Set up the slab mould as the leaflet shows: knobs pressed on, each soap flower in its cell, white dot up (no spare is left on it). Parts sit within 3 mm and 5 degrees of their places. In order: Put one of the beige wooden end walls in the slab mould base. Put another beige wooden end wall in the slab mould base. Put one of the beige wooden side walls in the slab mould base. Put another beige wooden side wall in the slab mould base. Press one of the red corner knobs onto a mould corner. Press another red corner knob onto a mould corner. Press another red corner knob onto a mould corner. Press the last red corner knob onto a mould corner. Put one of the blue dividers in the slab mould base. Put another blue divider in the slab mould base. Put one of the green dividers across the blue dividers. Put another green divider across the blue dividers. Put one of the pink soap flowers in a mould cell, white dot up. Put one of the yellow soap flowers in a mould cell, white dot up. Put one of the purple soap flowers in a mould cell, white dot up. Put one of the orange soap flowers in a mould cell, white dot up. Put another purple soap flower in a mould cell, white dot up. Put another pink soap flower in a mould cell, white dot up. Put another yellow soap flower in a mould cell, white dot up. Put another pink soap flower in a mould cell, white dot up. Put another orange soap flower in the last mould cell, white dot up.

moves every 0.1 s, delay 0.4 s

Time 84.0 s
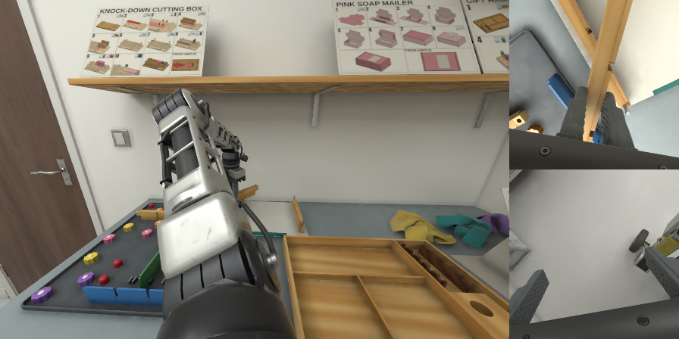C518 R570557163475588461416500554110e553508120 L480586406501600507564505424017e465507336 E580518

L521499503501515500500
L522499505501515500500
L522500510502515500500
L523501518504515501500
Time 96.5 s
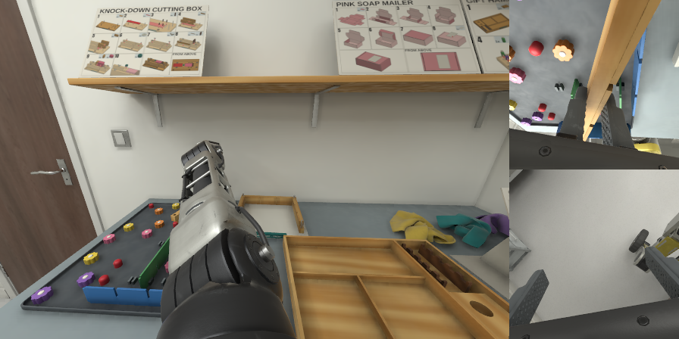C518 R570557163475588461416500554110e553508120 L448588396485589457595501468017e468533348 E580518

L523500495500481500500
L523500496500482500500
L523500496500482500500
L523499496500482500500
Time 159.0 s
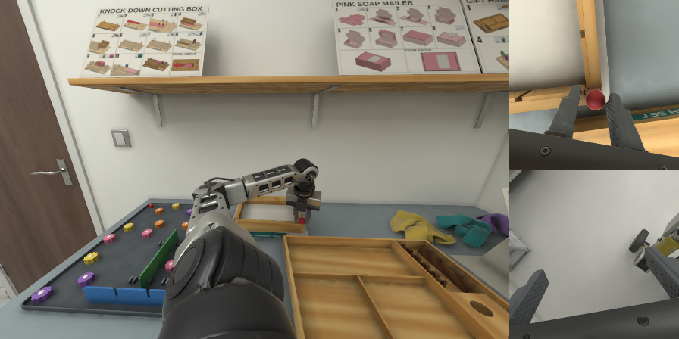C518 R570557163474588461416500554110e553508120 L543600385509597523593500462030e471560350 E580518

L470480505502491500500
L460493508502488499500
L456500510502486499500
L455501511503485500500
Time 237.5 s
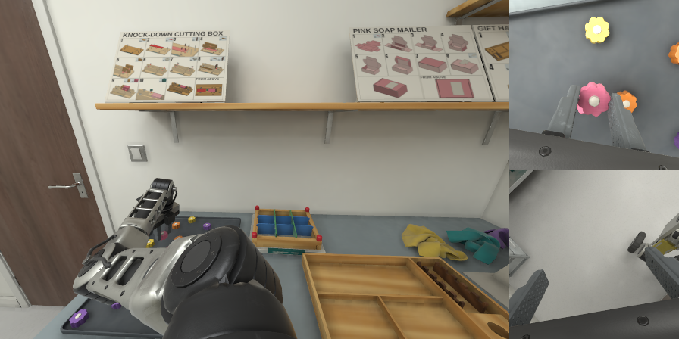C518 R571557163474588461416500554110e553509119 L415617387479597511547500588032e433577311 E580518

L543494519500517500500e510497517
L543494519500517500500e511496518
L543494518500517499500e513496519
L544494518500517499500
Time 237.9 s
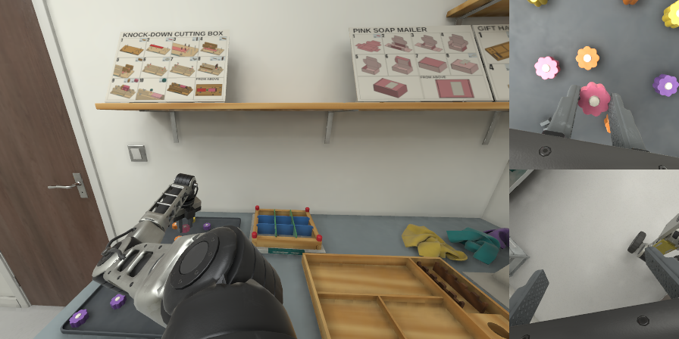C518 R571557163475588461416500554110e553509119 L436615396483597516571500571032e437578317 E580518

L543494518500517500500
L543493518500517500500
L543494518500517500500
L543495517500516500500
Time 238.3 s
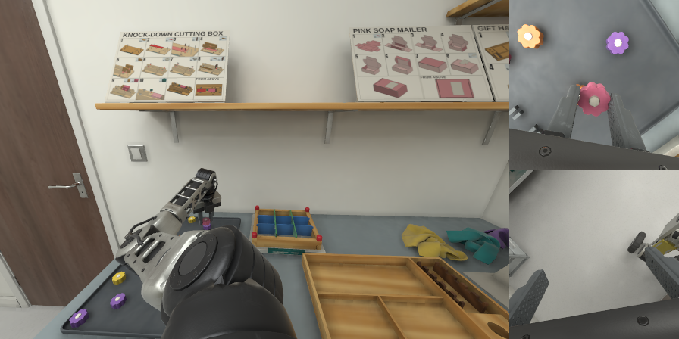C518 R571557163475588461416500554110e553509119 L452613403488597519585500553032e443576326 E580518

L542497517500514500500
L543499518500513499500
L543500518501512499500
L543500518501511500500
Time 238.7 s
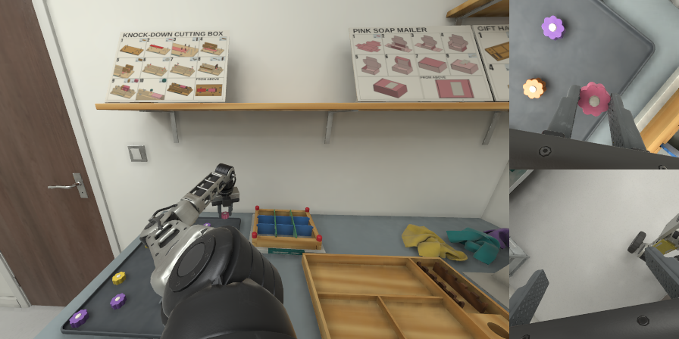C518 R571557163475588461416500554110e553509119 L471610411493597521596501529032e450571335 E580518

L543500518500511500500
L543500517500511499500
L539503515500509499500
L532506513500506500500
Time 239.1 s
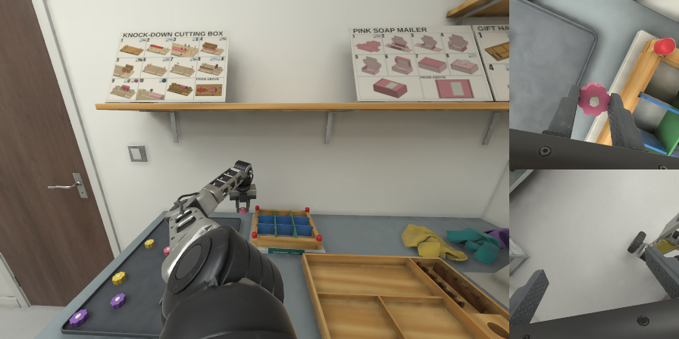C518 R571557163475588461416500554110e553509119 L490610419497597522599501510032e462566344 E580518

L523508510501503500500
L515509506
L506507503
hold
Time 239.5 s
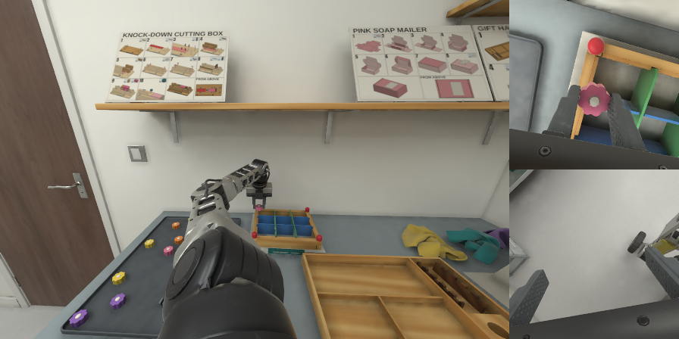C518 R571557163475588461416500554110e553509119 L509611427500598522600501495032e476556351 E580518

hold
hold
L501502499
L502505499
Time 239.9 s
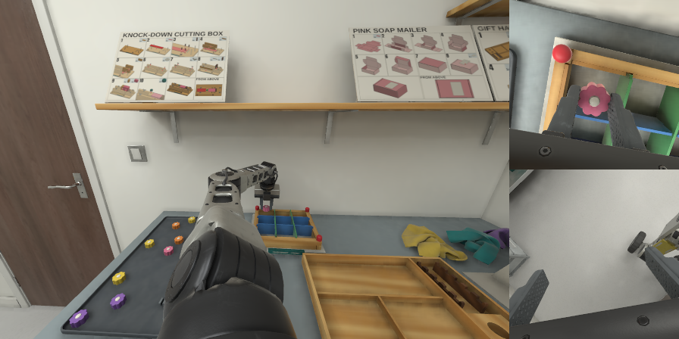C518 R571557163475588461416500554110e553509119 L513614429501597523600501494032e480553353 E580518

L502509499
L501512500
L500515500
L500516500
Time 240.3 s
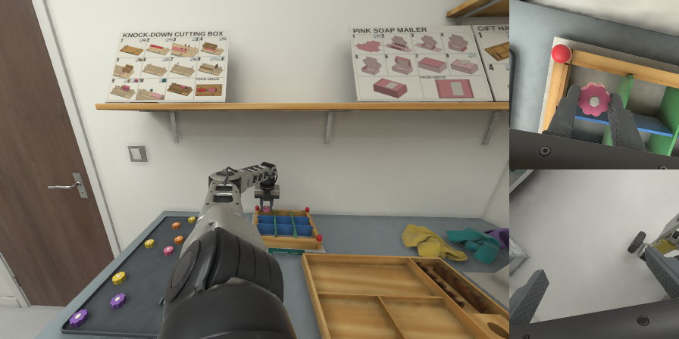C518 R571557163474588461416500554110e553509119 L514615429501597523600501494032e480552353 E580518

L500516500
L500514500
L499512500
L500510501
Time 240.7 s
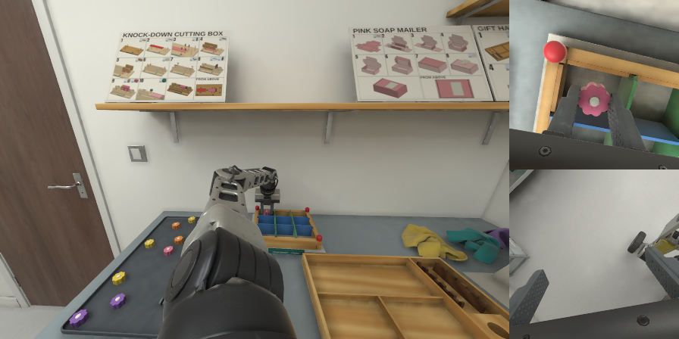C518 R571557163475588461416500554110e553509119 L514622429501597523600501494032e482550353 E580518

L501508500
L501506500
L500504500
L500503500
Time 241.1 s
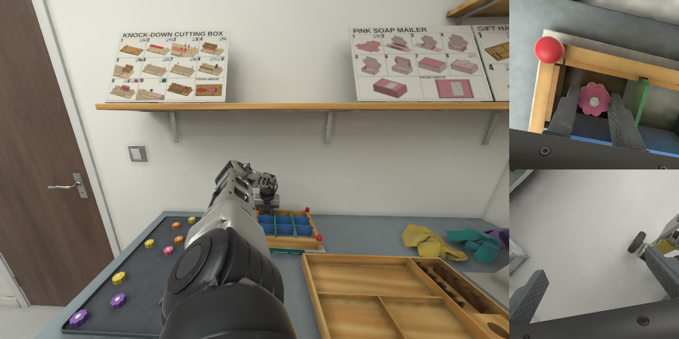C518 R571557163475588461416500554110e553509119 L514627429501597523600501494032e489546354 E580518

hold
hold
hold
L499500500
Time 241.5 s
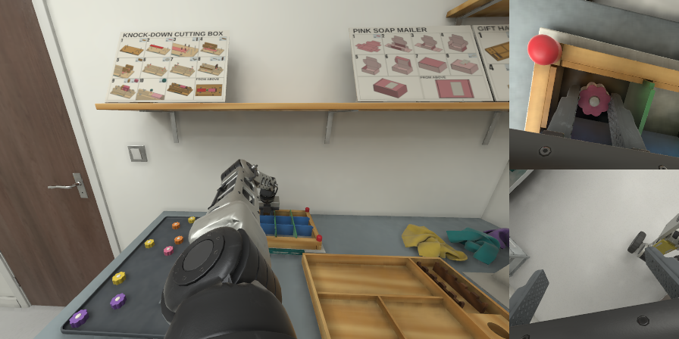C518 R571557163475588461416500554110e553509119 L514629429501597523600501494032e491546354 E580518

hold
hold
hold
L500500500500500500514
L500500500500500500504
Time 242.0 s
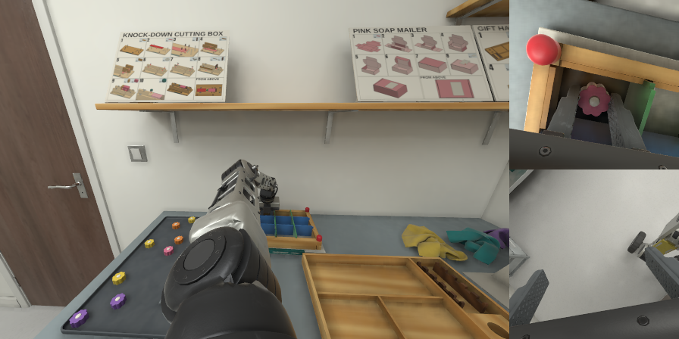C518 R571557163474588461416500554110e553509119 L514629429501597523600500494032e491546354 E580518

L500500500500500500496
hold
hold
L500500500500500500496
hold
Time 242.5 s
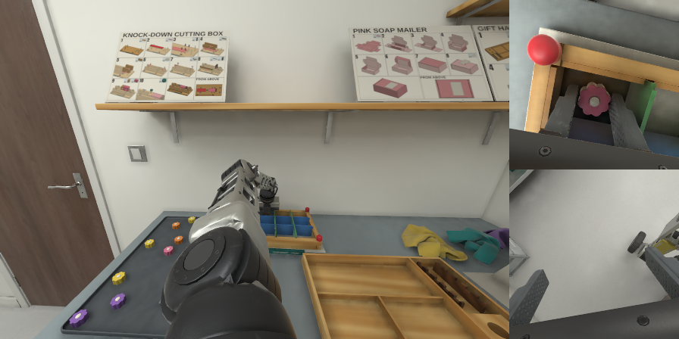C518 R571557163474588461416500554110e553509119 L514629429501597523600500494040e491546354 E580518

hold
L500500500500500500506
hold
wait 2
L499495500
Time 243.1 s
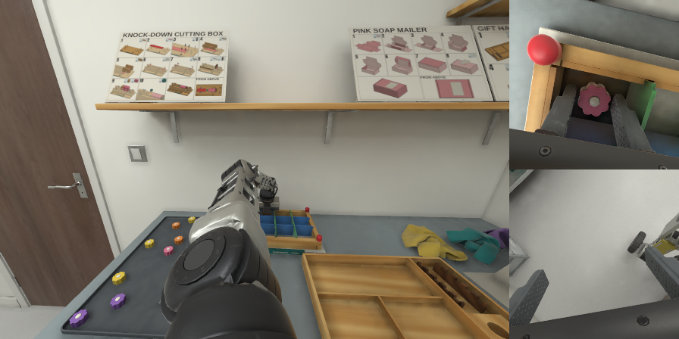C518 R571557163474588461416500554110e553509119 L514629429501597523600500494036e491546354 E580518

L499490500
L500487500
L500485500e483510498
L501484499e481519497
L501482499e486519498
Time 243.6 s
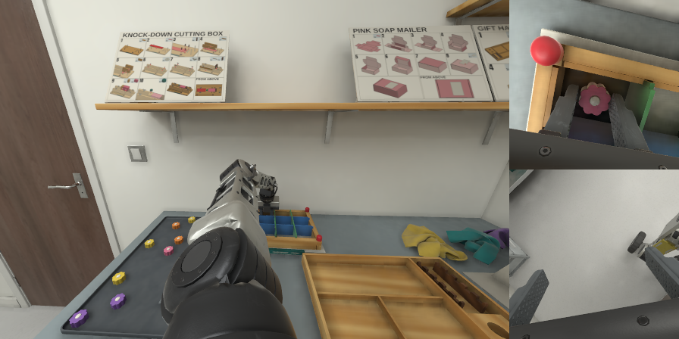C518 R571557163474588461416500554110e553509119 L513627429501597523600500494036e488546354 E580518

L500480501500500500500e492511498
L499481501
L498486500
L500489500
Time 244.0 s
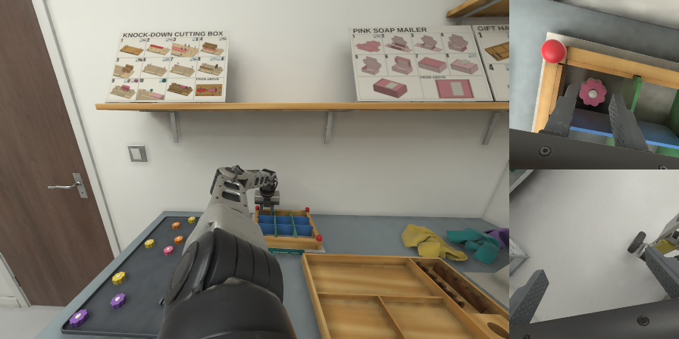C518 R571557163475588461416500554110e553509119 L514620429501597523600500494036e481553353 E580518

L495494498500499500500
L486497495500498500500
L473500491500496500509
L463499489500494500500
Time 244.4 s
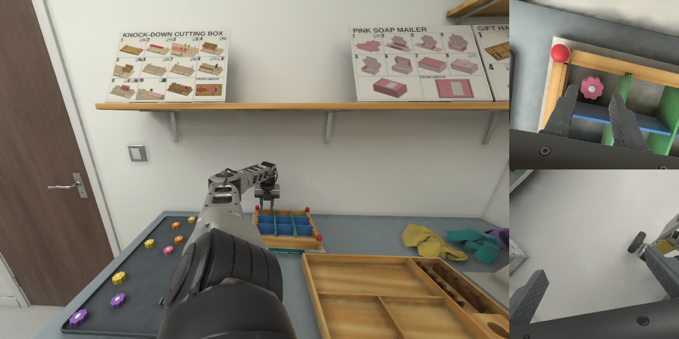C518 R571557163474588461416500554110e553509119 L513612429501597523600500494036e480554352 E580518

L457499487500492500500
L455499487501492500500
L455500487500492501500
L455502486500493501500
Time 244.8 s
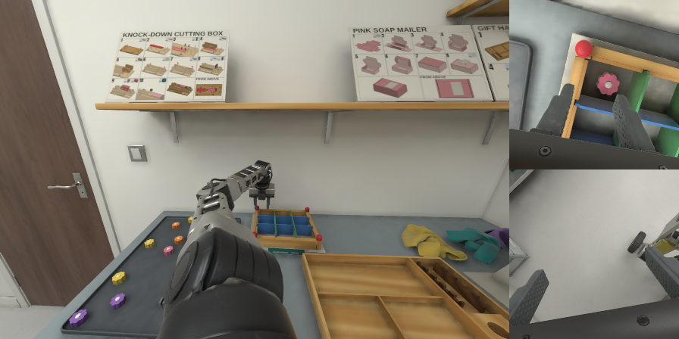C518 R571557163474588461416500554110e553509119 L503611425500597523600500500045e470563348 E580518

L456504486500493500500
L455505487500492500500
L456506487500492501500
L456507487500493501500
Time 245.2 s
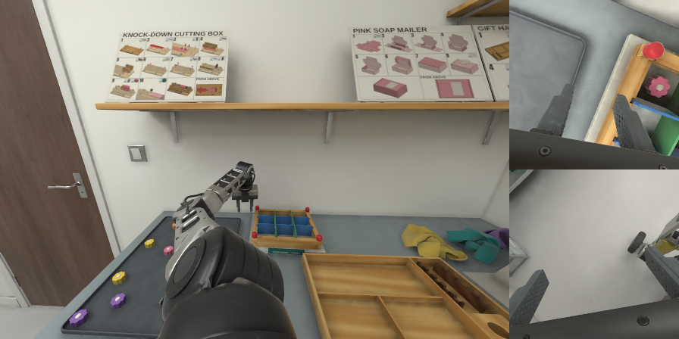C518 R571557163474588461416500554110e553509119 L483611419497597523599500512045e458571340 E580518

L456507487500493500500
L456507487500493500500
L457507487501493500500e489510483
L457507487501492501500e493513484
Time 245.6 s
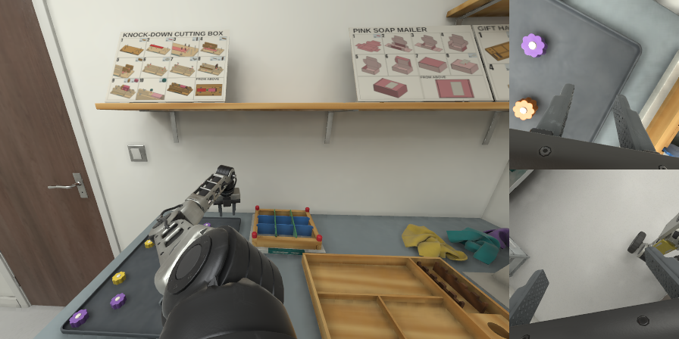C518 R571557163474588461416500554110e553509119 L461614413494597523597500524045e448575332 E580518

L457507487500492501500e492509486
L456507487500493500500
L456506487500493500500
L456506487500492501500
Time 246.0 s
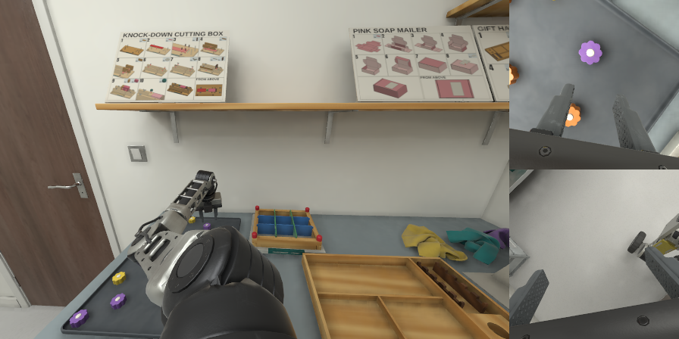C518 R571557163474588461416500554110e553509119 L442617407491597523594500535045e443579324 E580518

L456507487500492501500
L456507487501493500500
L456507486501493500500e494498492
L456506487501492501500e496496496
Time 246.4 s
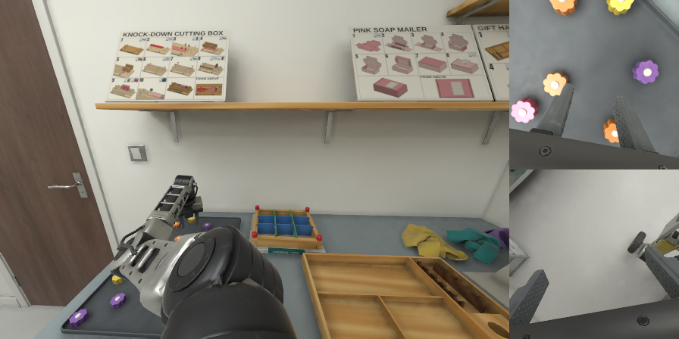C518 R571557163474588461416500554110e553509119 L425619401489597522590500544045e438578318 E580518

L459506488500493501500e496493499
L462505489500494501500e496492501
L469504491500495500500
L477503493500496500500
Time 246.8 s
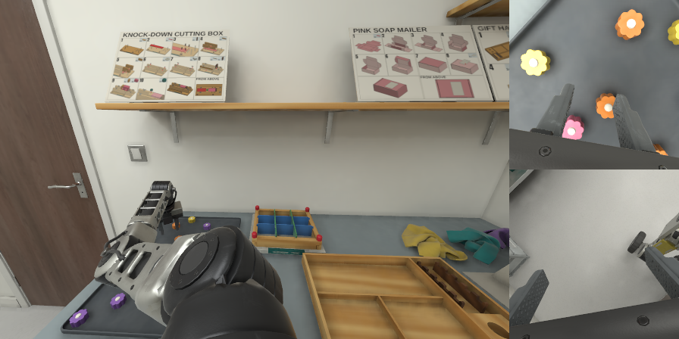C518 R571558163475588461416500554110e553509119 L403623395486597521583500555045e435577315 E580518

L486502496500497501500
hold
L499500500
hold
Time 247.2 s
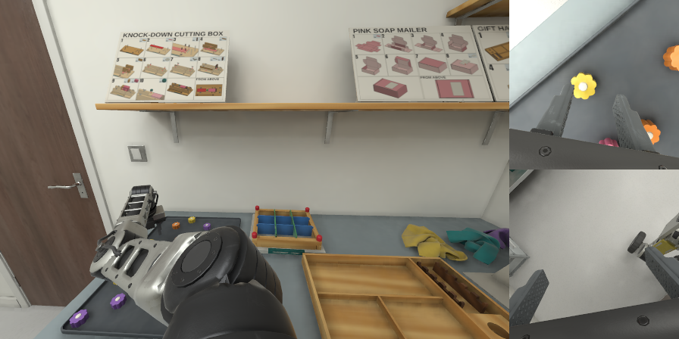C518 R571557163474588461416500554110e553509119 L392625391485597520580500561045e434573316 E580518

hold
L500506500
L500511500
L500514501
L500515500
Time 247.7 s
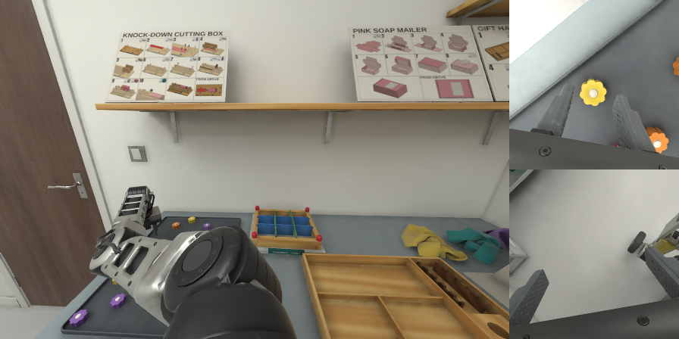C518 R571557163474588461416500554110e553509119 L390625391484597520579501562045e434573316 E580518

L500513500
L500510500
hold
hold
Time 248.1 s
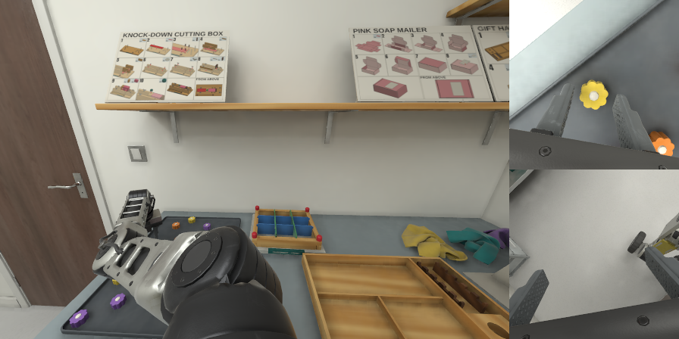C518 R571557163474588461416500554110e553509119 L390630391484597520579501562045e435574317 E580518

hold
L500500499500501500496
hold
L500501500500500500496
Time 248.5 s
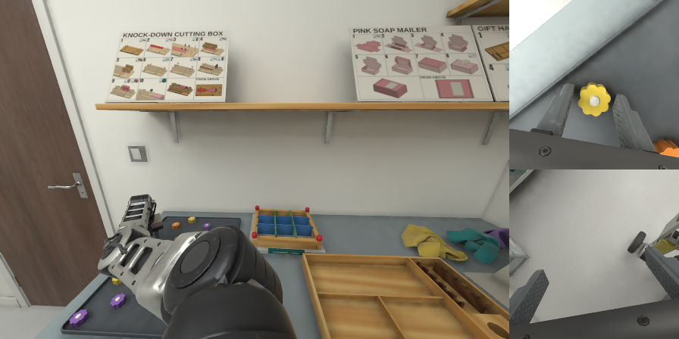C518 R571557163474588461416500554110e553509119 L390633391484597520579501562045e436575318 E580518

hold
L500500500500500500496
hold
L500500500500500500496
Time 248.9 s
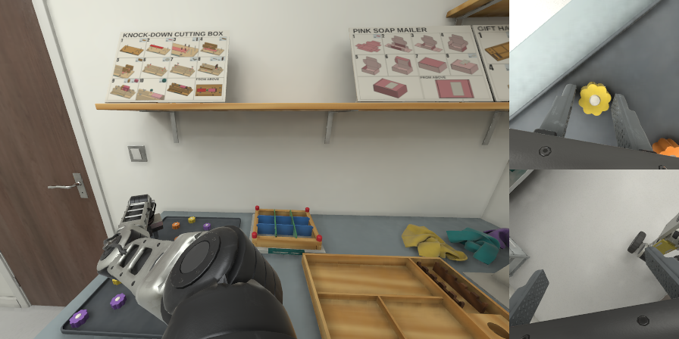C518 R571557163474588461416500554110e553509119 L390633391484597520579501561037e436575317 E580518

hold
L500500500500500500496
hold
hold
L500489500
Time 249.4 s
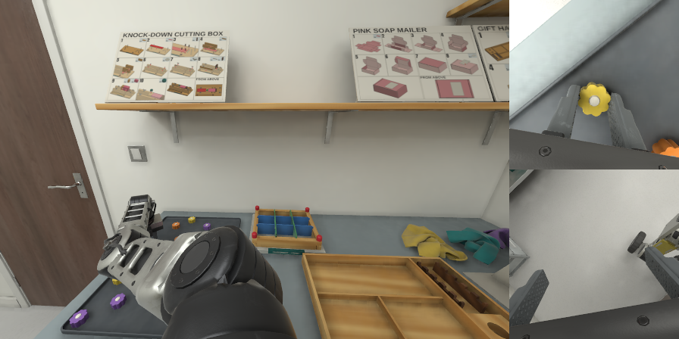C518 R571557163474588461416500554110e553509119 L390633391484597520579501561033e436575318 E580518

L501478500
L511472503500502500500e495498494
L523472506500504499500e497502494
L534480509500505500500e500505495
L541490510500506500500e503508498
L545495512500507499500e505509501
